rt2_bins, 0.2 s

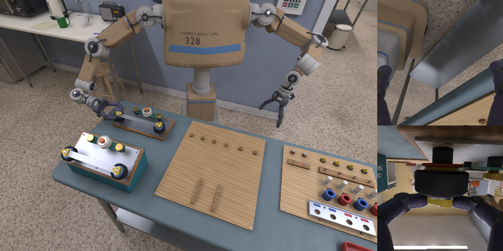R 293 -439 952, 34 91 -24, -94 35 0, 25, tips 0 -22 131, 0 19 131. L 292 340 916, 9 -24 -97, 94 34 0, 126, tips 0 75 146, 0 -74 147. Base. Camera 1078 -120 1653, -70 3 -71, 4 100 0

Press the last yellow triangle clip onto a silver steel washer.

0 128 128 128 128 128 128 209 128 127 127 128 128 127 128 128 128 128 128 128 0 128 128 128 128 128 128 128 128 128
